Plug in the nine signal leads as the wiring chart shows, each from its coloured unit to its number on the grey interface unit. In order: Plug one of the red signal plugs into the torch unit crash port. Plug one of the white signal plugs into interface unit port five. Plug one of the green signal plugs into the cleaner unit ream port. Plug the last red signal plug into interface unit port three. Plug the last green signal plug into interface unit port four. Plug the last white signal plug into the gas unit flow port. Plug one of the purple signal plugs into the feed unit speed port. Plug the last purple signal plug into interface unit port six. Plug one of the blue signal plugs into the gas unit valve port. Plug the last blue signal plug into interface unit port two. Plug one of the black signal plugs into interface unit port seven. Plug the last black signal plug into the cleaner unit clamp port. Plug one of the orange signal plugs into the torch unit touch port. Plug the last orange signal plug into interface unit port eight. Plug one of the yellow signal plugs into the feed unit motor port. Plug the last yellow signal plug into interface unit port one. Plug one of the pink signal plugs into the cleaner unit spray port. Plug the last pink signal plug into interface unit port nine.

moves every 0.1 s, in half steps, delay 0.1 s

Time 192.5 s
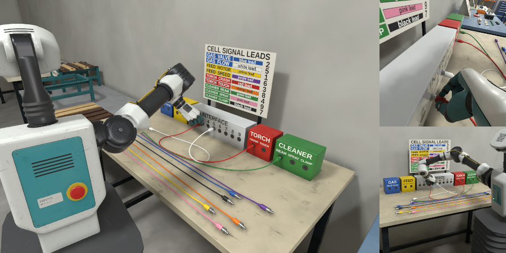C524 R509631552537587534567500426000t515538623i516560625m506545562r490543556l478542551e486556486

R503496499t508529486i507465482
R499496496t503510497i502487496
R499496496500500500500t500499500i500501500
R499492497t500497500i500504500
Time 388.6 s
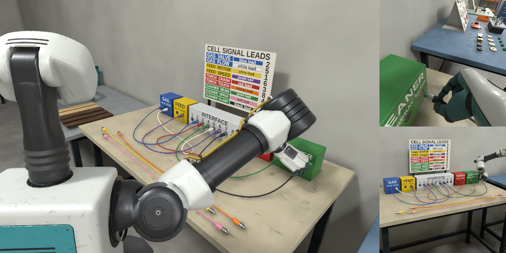C524 R598630446536586535569500428003t518534624i516559625m507545562r490543556l478541551e549549381

R507500498500496500500
R509502499t500510497
R506500500
hold
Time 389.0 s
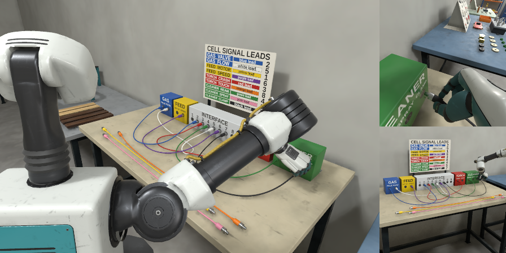C524 R600631446536586536570500429003t518534624i516559625m507545562r490543556l478541551e549550381

R500494500
R500494500
R502494501
R502496501
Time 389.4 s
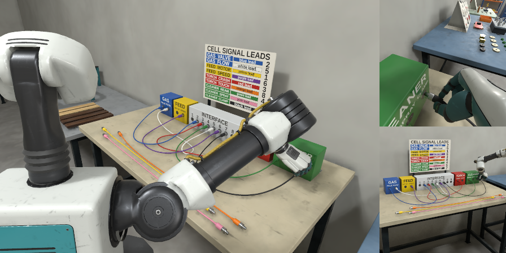C524 R600630447536586536570500429003t518534624i516559625m507545562r490543556l478541551e549550381

R501496503
hold
Rt501512496i502489496
Rt501514495i502486495
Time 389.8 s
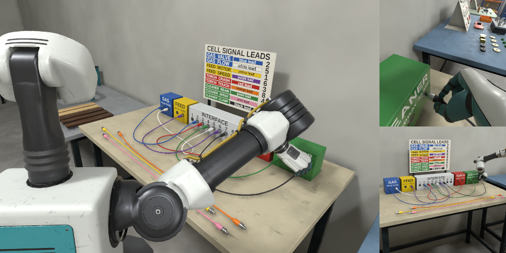C524 R600630447535587535570500429003t517535624i516559625m507545562r490543556l478541551e548550382

Rt502517494i503484494
Rt502519493i503482493
Rt502522491i504479491
R493496491
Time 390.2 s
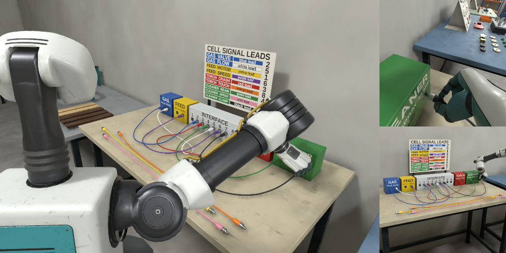C524 R600631447535587535570500429002t517535624i516559625m507545562r490543556l478541551e548550382

R486496486
R486496486t501518493i501481492
Rt501510497i499488496
Rt502508498i500490497
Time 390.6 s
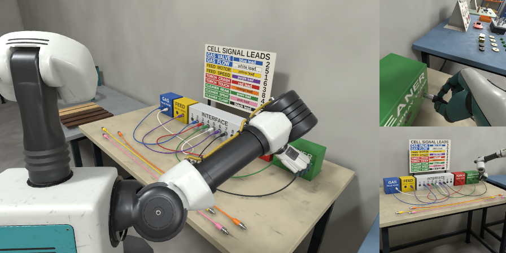C524 R599631446535586536570500429001t517536624i516559625m507545562r490543556l478541551e549550380

Ri501491497
Rt501509497
hold
hold
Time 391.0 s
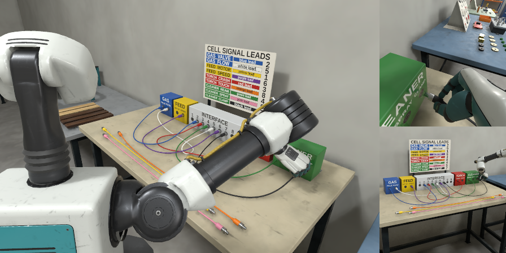C524 R599631446536586536570500429003t518535624i516559625m507545562r490543556l478541551e549550380

R497494497
hold
hold
hold
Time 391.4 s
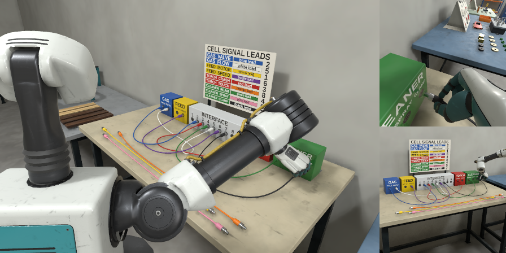C524 R598630446536586536570500429003t517535624i516559625m507545562r490543556l478541551e549550380

R498490499500492500500
R499484504500488500500
R501484503500490500500
R502490501
R502496501
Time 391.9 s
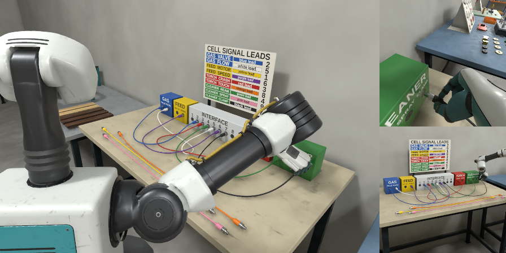C524 R599629447533587537574500433003t517535624i516559625m507545562r490543556l478541551e551549378

R501498503
R501496503
R502494501
R502494501
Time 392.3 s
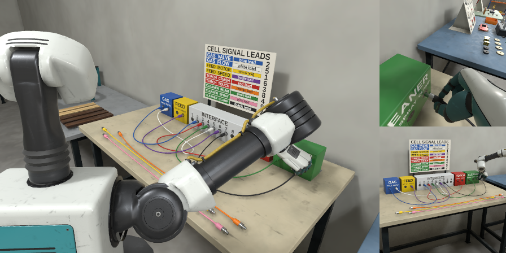C524 R600629448533587537575500433003t517535624i516559625m507545562r490543556l478541551e550550379

R502496501
hold
Rt501512496i502488496
Rt501514495i502486495
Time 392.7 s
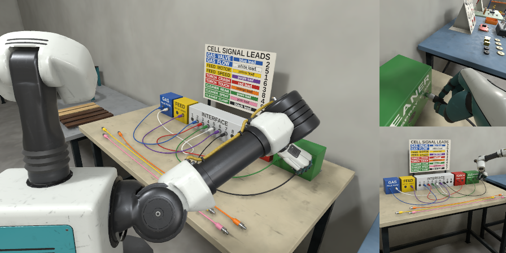C524 R600629448533587537574500433003t517535624i516559625m507545562r490543556l478541551e550550379

Rt502517494i503484494
Rt502519493i503482492
R496496494t502522492i504478491
R486496486
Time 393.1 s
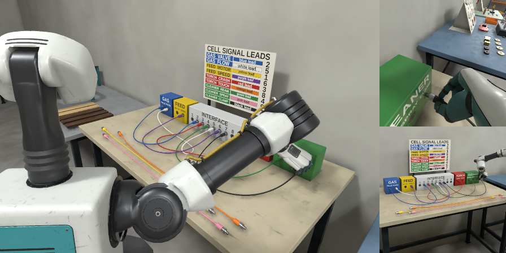C524 R600629448533587537574500433002t517535624i516558625m507545562r490543556l478541551e550550379

R483496483t502519493i503482493
Rt501511497i501489496
R496496494t501508497i501491497
hold
